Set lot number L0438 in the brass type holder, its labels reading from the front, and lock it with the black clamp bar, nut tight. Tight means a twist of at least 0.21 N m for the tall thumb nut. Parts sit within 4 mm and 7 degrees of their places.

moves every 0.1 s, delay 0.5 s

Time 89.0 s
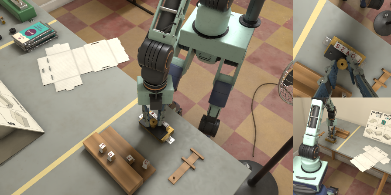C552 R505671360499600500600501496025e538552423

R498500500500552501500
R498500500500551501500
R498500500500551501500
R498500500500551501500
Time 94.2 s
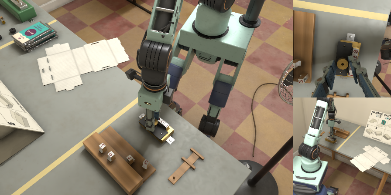C552 R505672360498600500537500593034e531553427

hold
hold
R500500500500500500466
hold
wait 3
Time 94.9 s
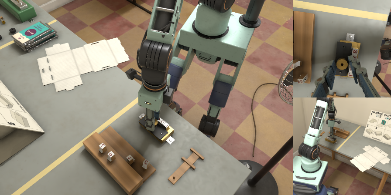C552 R505672360498600500537500593034e531553427

hold
hold
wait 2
R500500500500514500500
R500500500500535500500
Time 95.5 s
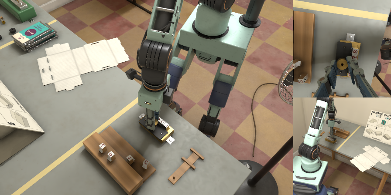C552 R505672360498600500537500593025e531553427

R500500500500547500500
R500500500500550500500
R500500500500552500500
R500500500500551500500
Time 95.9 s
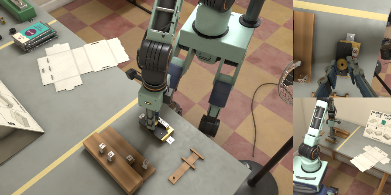C552 R505672360498600500540500592025e531553427

R500500500500550500500
R499500500500551500500
R499500500500552500500
R499500500500551501500
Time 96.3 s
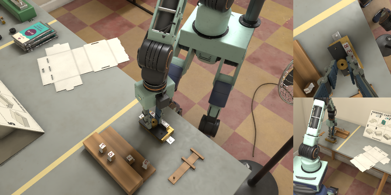C552 R505672360499600500590501543025e535552425

R499500500500551501500
R499500500500551501500
R498500500500551501500
R498500500500551501500
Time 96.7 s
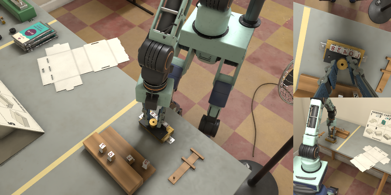C552 R505672360499600500594501467025e540552422

R498500500500551501500
R498500501500551501500
R498500501500551501500
R498500501500551501500
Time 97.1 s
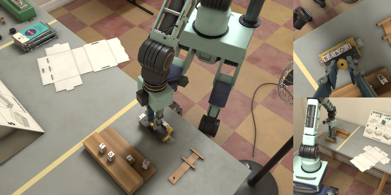C552 R505672360499600500543500410025e545552419

R498500501500551501500
R498500501501551501500
R498500502501551501500
R499500502500551501500
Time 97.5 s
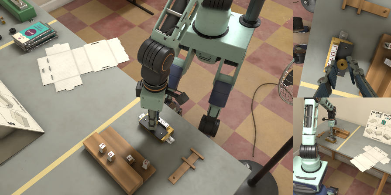C552 R505672360500600500476500403025e550553416

R499499502500551501500
R499499502501551500500
R499499502501538500500
R499499502501517501500
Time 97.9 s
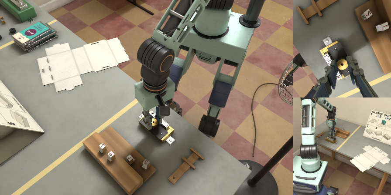C552 R505672360500600500410500457025e555554413

hold
hold
R500499502500499500514
R500499502500499500509
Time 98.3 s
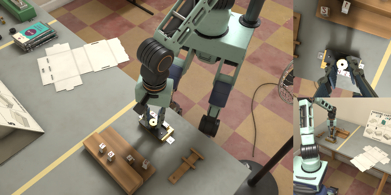C552 R505672360500600499405500530025e560556409

hold
R500501500
R500501500501495500500
R500500500501476500500
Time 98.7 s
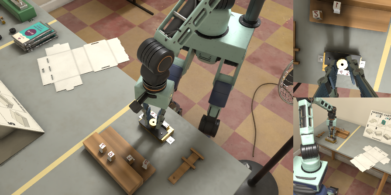C552 R505672360500600499408500538025e562557409

R500500500500457500500
R500500500500450500500
R500500500500449500500
R500500500500449500500
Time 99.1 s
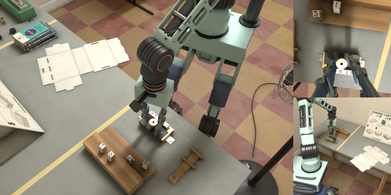C552 R505671360500600499407500537034e561557409

R500500501500450500500
R500500500500449499500
R500500500500448499500
R500500500500448500500
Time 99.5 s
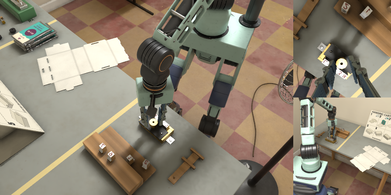C552 R505672360499600500403500474034e558555411

R500500500500449500500
R500500500500449500500
R500500500500449500500
R500500500501449500500
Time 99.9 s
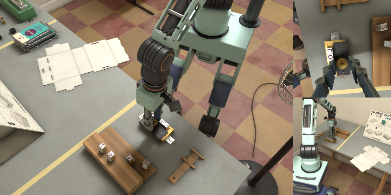C552 R505672360499600500450500414034e552554415

R500500500501449500500
R500500500500449499500
R500500500500449499500
R500500500500449500500
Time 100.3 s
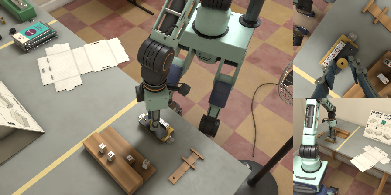C552 R505672360499600500526500403034e547553418

R500500500500449500500
R500500500500449500500
R500500500500449500500
R500500500500450499500
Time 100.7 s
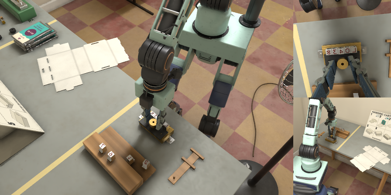C552 R505672360499600500586501450034e542552421

R500500500500449499500
R500501500500448500500
R500501500500449500500
R500500500500449500500e491502504
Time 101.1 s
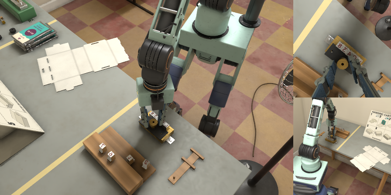C552 R505672360498600500597502526034e538552424

R500500500500449500500
R501500500500449500500
R499500500500454500500
R499500500500473500500
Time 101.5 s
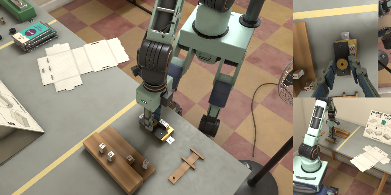C552 R505672360498600500550501587034e532553426

R500500500
hold
hold
R500500500500500500466
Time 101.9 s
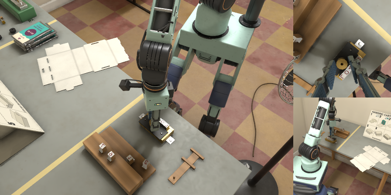C552 R505672360498600500475499597034e528554429

hold
hold
hold
hold
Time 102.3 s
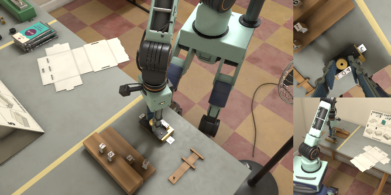C552 R505672360498600501461499592034e526555429

hold
R500500501500505500500
R500500501500524500500
R500500501500542500500
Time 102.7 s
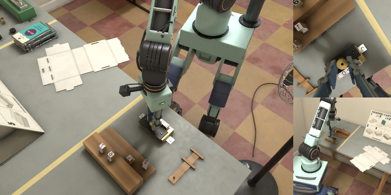C552 R505672360498600500460499592025e526555429

R500500501500550500500
R500500501500551500500
R500500500500551500500
R500500500500551500500
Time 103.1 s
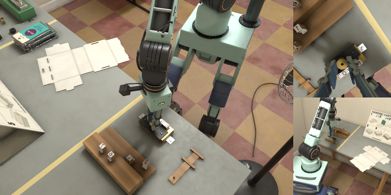C552 R505672360498600500467499595025e526554429

R500500500500551500500
R500500500500551500500
R499500500500550500500
R499500500500551500500
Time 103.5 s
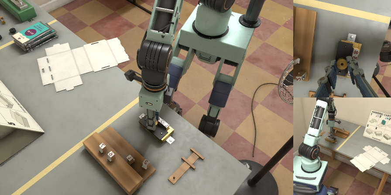C552 R505672360499600500541500591025e531553427

R499500500500550500500
R499500500500550500500
R499500500500550500500
R499500500501550500500
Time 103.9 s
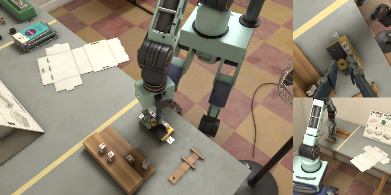C552 R505672360499600500593501536025e536552424

R499500500501551500500
R499499500500546501500
R499499501500527501500
hold
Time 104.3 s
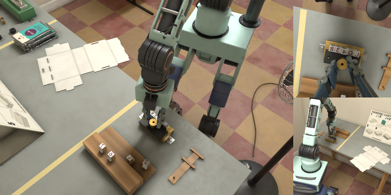C552 R505672360499600500592501461025e541552421

hold
R499499501500503501500
R499499501500519501500
R499499501500536501500
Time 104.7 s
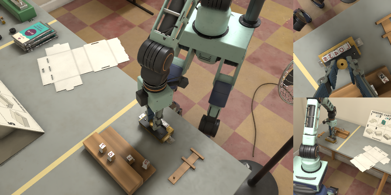C552 R505672360499600500545500411025e546553419

R499499501500544500500
R499499501500544500500
R499499501500537501500
R499499501501530501500
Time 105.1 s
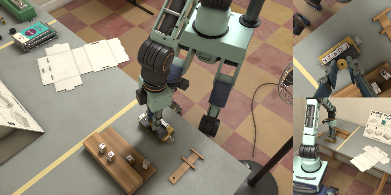C552 R505672360499600500537500407025e546553418

R499499501501528500500
R499499501500527500500
R499499501500527501500
R499499501501525501500
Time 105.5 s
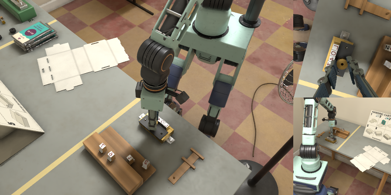C552 R505672360500600500475500403025e550553416

R499499501500519500500
R500500500500499500500
hold
hold
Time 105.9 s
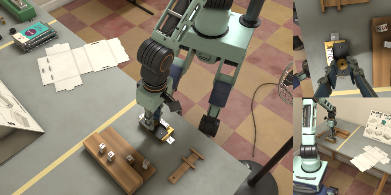C552 R505672360500600500437500422025e553554414

hold
hold
R500500500500507500500
R499499500500513501500
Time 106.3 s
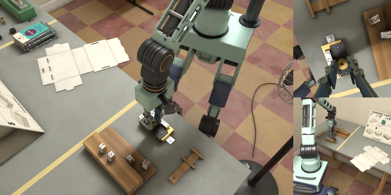C552 R505672360500600500425500434025e554554413

R499499500500511501500
hold
hold
R500499500500501500521
hold
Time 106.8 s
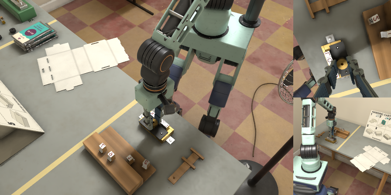C552 R505672360500600500422500437025e554554413

hold
hold
hold
hold
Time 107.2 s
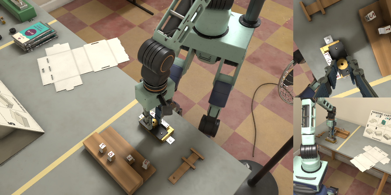C552 R505672360499600500419500442025e555554413

R500499501
R500494500
R500487500499500501500
R501480501495500503500
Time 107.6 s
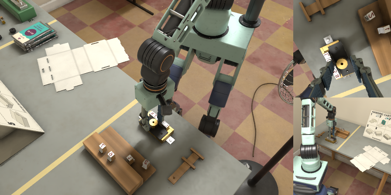C552 R505672360499600500418499442046e555554413

R501475503489500506500
R502473505486500508500
R503473507486500508500
R504473508486500508500
R504475509487500508500
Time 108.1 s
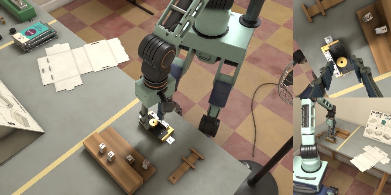C552 R505668360498600498418498442046e556553414

R504483507490500506500
R503490504494500503500
R501496502497500501500
hold
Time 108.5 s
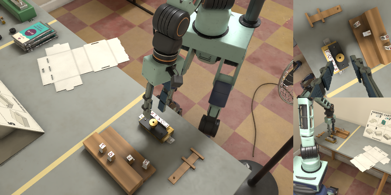C552 R506656363487597478420476445046e561543432

R500500500
hold
hold
hold
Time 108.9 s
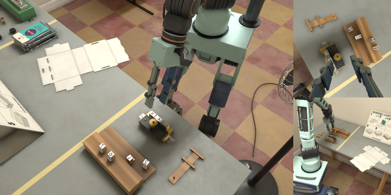C552 R508650365480591465422463449046e563538449

hold
hold
hold
hold
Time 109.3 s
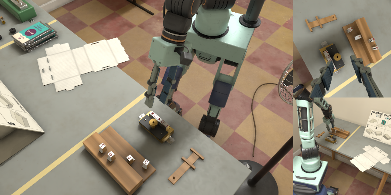C552 R508650365480591464422463449046e563538450

hold
hold
hold
hold
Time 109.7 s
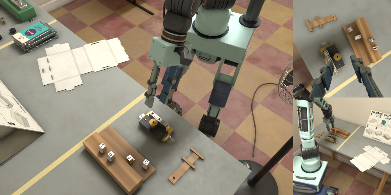C552 R508650365480591464422463449046e563538450

hold
hold
hold
hold
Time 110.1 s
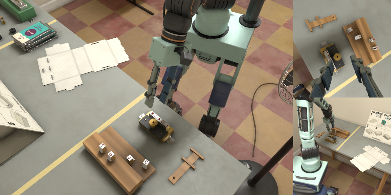C552 R508650365480591464422463449046e563538450

done
